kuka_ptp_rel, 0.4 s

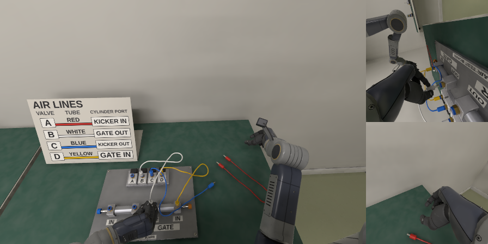R joints -12 6 33 113 5 -69 40, 501 -300 152, 44 37 -82, 64 -76 0, 14, tips 15 26 124, 15 67 126, 6 44 74, -10 40 66, -21 39 59. L joints -18 -50 14 119 94 -45 -170, 285 98 93, 87 -21 -45, 21 98 -6, 2, tips 16 -34 125, 16 -58 126, 7 -44 68, -10 -42 60, -21 -40 55. Torso joints 685. Base. Camera 111 -4 695, 68 -3 -74, -5 -100 0

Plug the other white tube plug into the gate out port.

R: GRIP(14.3)
L: PTP_REL {A1 0.10, A2 0.32, A3 -0.10, A4 -0.68, A5 0.22, A6 -0.07, A7 -0.54}
L: GRIP(0.0)
